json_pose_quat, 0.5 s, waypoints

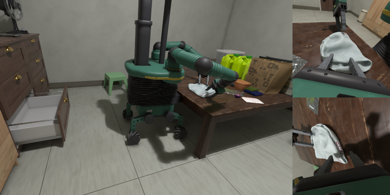R 372 -272 499, -4 64 -77, 4 -76 -64, 62. L 452 -66 508, -38 -69 -61, -88 48 1, 60. Base. Camera -423 -1229 952, 24 87 -42, 97 -24 7
{"right": {"position": [0.372, -0.272, 0.499], "rotation": [0.342, -0.939, -0.025, 0.011], "gripper": 0.062}, "left": {"position": [0.452, -0.066, 0.508], "rotation": [0.380, 0.458, -0.773, 0.221], "gripper": 0.060}, "base": [0.000, 0.000, 0.000]}

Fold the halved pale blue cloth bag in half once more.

{"right": {"position": [0.371, -0.241, 0.487], "rotation": [0.340, -0.940, -0.024, 0.010], "gripper": 0.022}, "left": {"position": [0.451, -0.068, 0.466], "rotation": [0.378, 0.458, -0.773, 0.223]}}
